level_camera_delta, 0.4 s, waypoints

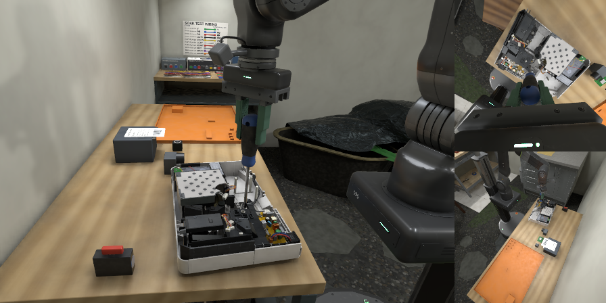R 53 178 476, 0 100 0, -78 0 63, 32. Camera 379, 2 41 91, 100 -5 0

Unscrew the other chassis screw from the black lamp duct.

R500504500500399500491
